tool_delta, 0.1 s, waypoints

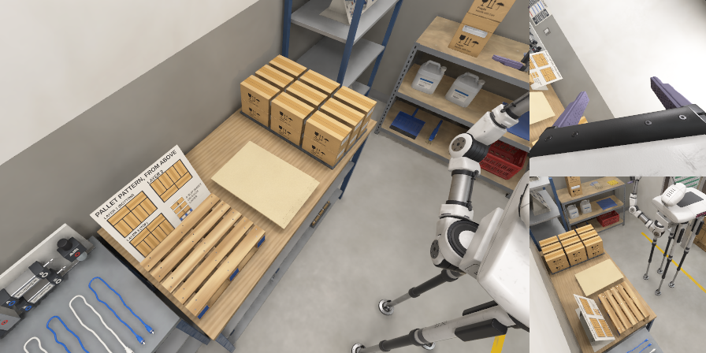R 628 408 708, -97 -20 16, 24 -93 26, 110. Base. Camera 2081, 0 83 56, 100 0 0

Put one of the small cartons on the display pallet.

R504482515508486507500
